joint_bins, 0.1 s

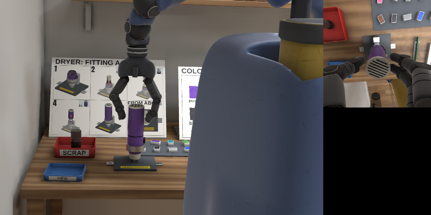R joints 136 2 -126 105 -45 37 -53, 669 130 165, 0 0 -100, -41 -91 0, 60, tips 0 -42 177, 15 40 178, -15 41 178. Torso joints 529. Camera -844 617 584, 91 -34 -24, -34 -94 4

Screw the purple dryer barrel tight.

132 124 122 128 137 130 94 100 128 128 128 128 128 128 128 128 128 128
